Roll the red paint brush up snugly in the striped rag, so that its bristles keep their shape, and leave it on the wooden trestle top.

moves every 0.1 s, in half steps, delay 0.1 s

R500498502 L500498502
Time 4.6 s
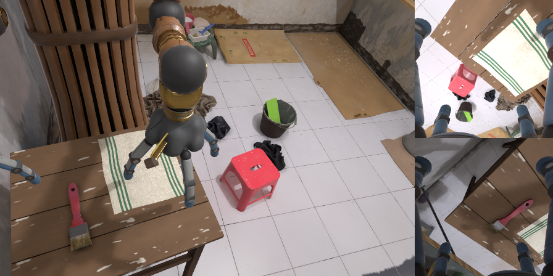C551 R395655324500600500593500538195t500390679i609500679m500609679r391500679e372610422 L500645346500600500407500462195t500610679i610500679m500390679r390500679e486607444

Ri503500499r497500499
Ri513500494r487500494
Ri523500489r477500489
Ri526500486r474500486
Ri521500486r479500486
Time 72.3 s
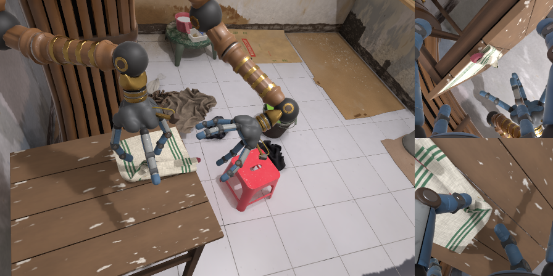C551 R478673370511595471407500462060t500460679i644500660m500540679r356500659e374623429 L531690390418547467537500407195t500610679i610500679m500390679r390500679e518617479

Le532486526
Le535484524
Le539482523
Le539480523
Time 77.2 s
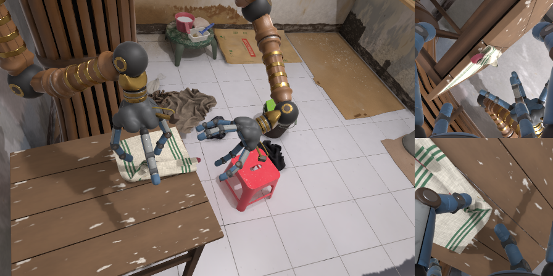C551 R478673370511595471407500462060t500460679i644500660m500540679r356500659e384659420 L531691390416542467537501407179t500599679i599500679m500401679r400500679e563619505

L498510502496502512500t500495500i489500500m500512500r511500500e502508478
L496512499496502512500t500495500i489500500m500512500r511500500e494514477
L496514499494502513500t500494500i489500500m500512500r511500500e488522474
L496514499493502515500t500492500i489500500m500512500r511500500
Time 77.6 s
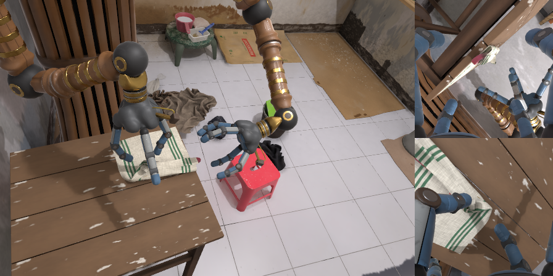C551 R478673370511595471407500462060t500460679i644500660m500540679r356500659e384659420 L531694390412533467535501406156t500591679i586500679m500416679r414500679e562622500

L498514502495502515500t500492500i489500500m500512500r511500500
L496516501495502515500t500491500i488500500m500512500r511500500
L496514499494502513500t500491500i488500500m500512500r511500500
L496514499494502513500t500491500i488500500m500512500r512500500
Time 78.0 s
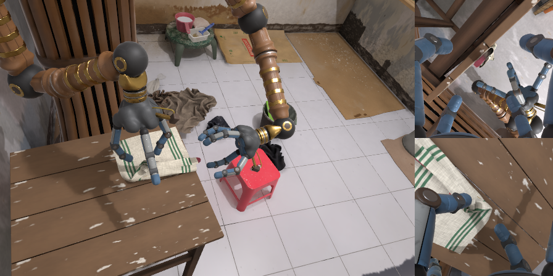C551 R477673370511595471407500462060t500460679i644500660m500540679r356500659e384659420 L531697390408520467534501406130t500580679i571500679m500431679r428500679e559627494

L496514501496504513500t500491500i488500500m500512500r512500500
L494512499496502513500t500490500i488500500m500512500r512500500
L496510499496502512500t500489500i488500500m500512500r513500500
L496508501496502510500t500488500i487500500m500512500r513500500
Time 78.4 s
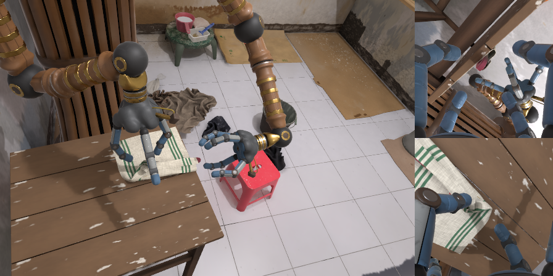C551 R477673370511595471407500462060t500460679i644500660m500540679r356500659e384659420 L530700390406509468532500405103t500568679i557500679m500445679r442500679e556632486

L496506501496502510500t500488500i487500500m500512500r513500500
L494506501496502510500t500487500i487500500m500513500r513500500
L496504499497500508500t500487500i487500500m500513500r513500500
L498502500t500487500i487500500m500512500r513500500
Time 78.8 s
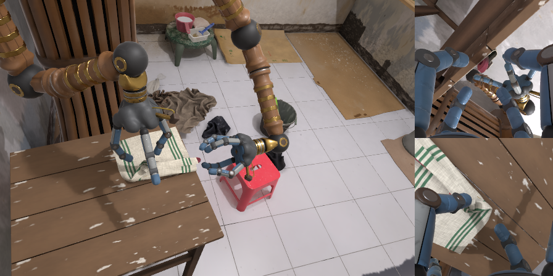C551 R477673370511595471407500462060t500460679i644500660m500540679r356500659e384659420 L530701390405501469531500405072t500552679i541500679m500460679r458500680e554634480

L498500502t500487499i494500499m500506499r507500499
Lt500487499i494500499m500504499r506500499
Lt500497500i497500499m500502499
Lt500496498i488500496m500511496r512500496
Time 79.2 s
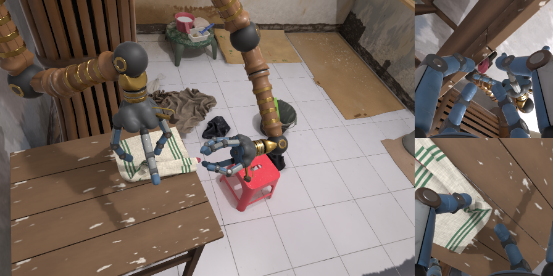C551 R477673370511595471407500462060t500460679i644500660m500540679r356500659e384659420 L530701390405500468532500405046t500535679i531500679m500469679r468500679e554634480

Lt500489494i479500490m500521490r521500490
Lt500482491i473500485m500527485r527500485
Lt500503503i509500504m500491504r491500504
L496498501t500507506m500482509
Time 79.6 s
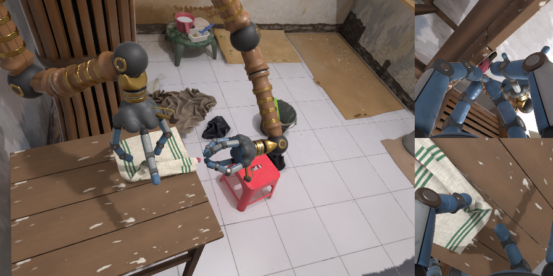C551 R477673370511595471407500462060t500460679i644500660m500540679r356500659e384659420 L530701390405500469531500405013t500522672i511501669m500489669r489501669e554634480

L490496498t500506505
L485496495t500497498i496500498m500504498r504500498
L481498495t500499500i502500501m500498501r498500501
L478500496
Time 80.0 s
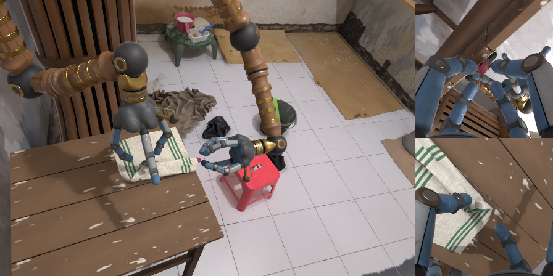C551 R477673370511595471407500462060t500460679i644500660m500540679r356500659e384659420 L528701389405500469531500405033t500528677i524500676m500476676r475500677e553635481

L478500496
L478498496t500500501
L481498495
L485498495
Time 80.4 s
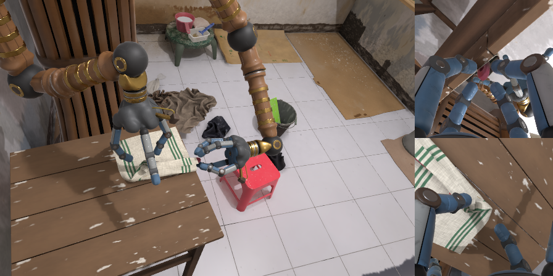C551 R477673370511595471407500462060t500460679i644500660m500540679r356500659e384659420 L523701388405500469531500405039t500530679i529500679m500471679r471500679e551636482

L490498498
hold
hold
Lt500496500i497500500m500503500r503500500
L498498502t500495500i495500500m500505500r505500500
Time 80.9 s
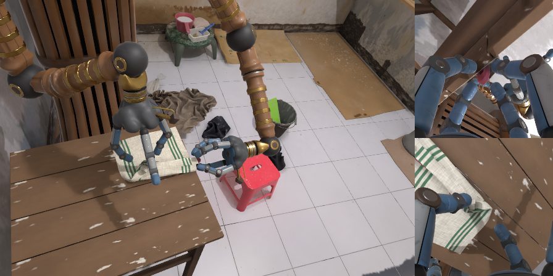C551 R477673370511595471407500462060t500460679i644500660m500540679r356500659e384659420 L522701388405500469531500405039t500529679i529500679m500471679r471500679e551636482

Lt500495500r505500500
Lt500495500i495500500m500505500r505500500
Lt500495500i495500500m500505500r505500500
Lt500495500i495500500m500505500r506500500
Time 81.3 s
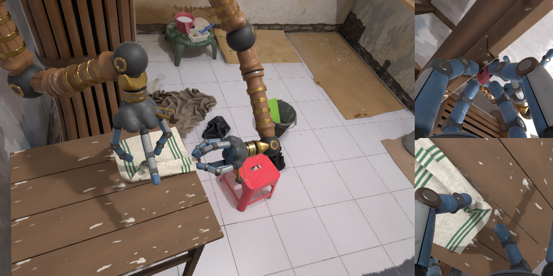C551 R477673370511595471407500462060t500460679i644500660m500540679r356500659e384659420 L522701388405500469531500405026t500523679i523500679m500476679r476500679e551636483

Lt500495500i495500500m500505500r506500500
Lt500494500i495500500m500506500r506500500
Lt500500499i495500499m500500499r506500499
Li494500500r506500500
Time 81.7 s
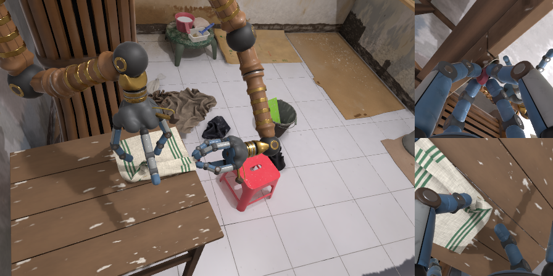C551 R477673370511595471407500462060t500460679i644500660m500540679r356500659e384659420 L522701388405500469531500405018t500518680i518500679m500480680r483500679e551636483

Li495500500r506500500
Li495500500r506500500
Li499500499r508500499
Lr510500500
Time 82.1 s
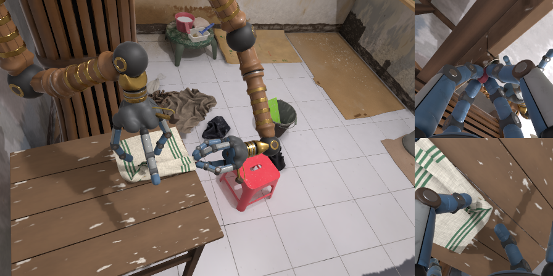C551 R477673370511595471407500462060t500460679i644500660m500540679r356500659e384659420 L522701388405500469531500405020t500519679i515500681m500479679r487500681e551636482

Li494500497m500501499r509500498
Lt500491495i481500490m500514493r518500487
Lt500483490i470500481m500524485r529500476
Lt500479487i462500473m500531479r537500469
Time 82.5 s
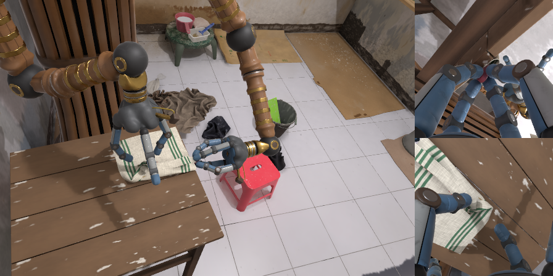C551 R477673370511595471407500462060t500460679i644500660m500540679r356500659e384659420 L522701388405500469531500405014t500517677i514500680m500483677r490500681e551636482

Lt500486492i471500481m500522487r529500479
Lt500487493i473500483m501520488r527500481
hold
R502498502t500504500i502500498m500497500r498500498
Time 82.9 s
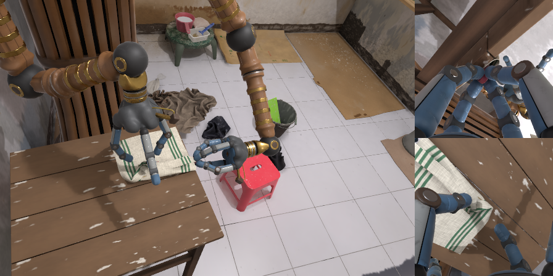C551 R477673370511595471407500462060t500460679i644500660m500540679r356500659e384659420 L522701388405500469531500405013t500516677i513500679m499483676r490500680e551636483

R512500502502500500500t500509500m500492500
R522504502504500501500t500512500m500489500
R528506503506500501500t500512500m500488500
R532506505506500501500t500506500m500494500
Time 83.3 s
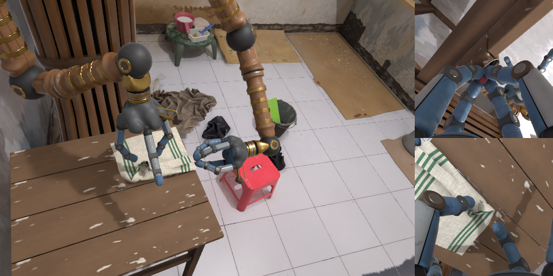C551 R481674371511596473407500462041t500471679i643500661m500532679r357500660e388659417 L522701388405500469531500405013t500516677i513500679m499483676r490500680e551636483

R534510504506500503500t500504500m500495500
R534514504506500503500t500503499m500497499
R536516502506500501500t500508496i500500499m500489495r500499500
R540520503508500501500t500502499i503500497m500497499r497500498
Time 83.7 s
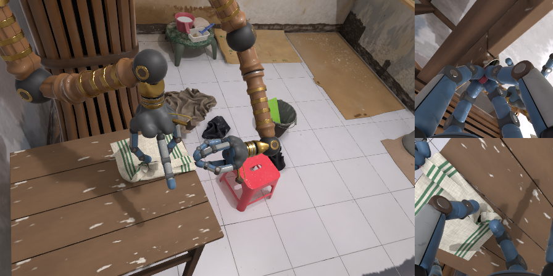C551 R489677371508597477407499463028t500477678i642500661m500525678r357500660e395657412 L522701388405500469531500405013t500516677i513500679m499483676r490500680e551636483

R540524505508498501500t500497501i505500496m500501501r496500496
R537526506508498501500i505500496m500504503r497500497
R534526506508500501500i505500496
R529528507508500501500
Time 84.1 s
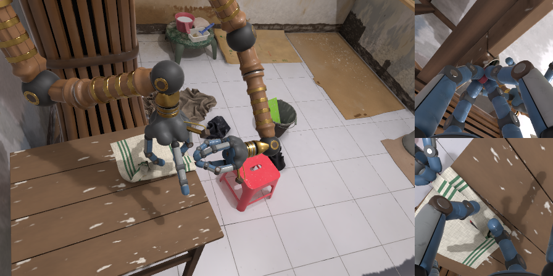C551 R499683372506598483407499462028t500476678i645500659m500524679r354500657e402654408 L522701388405500469531500405013t500516677i513500679m499483676r490500680e551636483

R527528507508500501500i501500499
R522530504508500501500
R514528500506500499500
R506526501504500499500
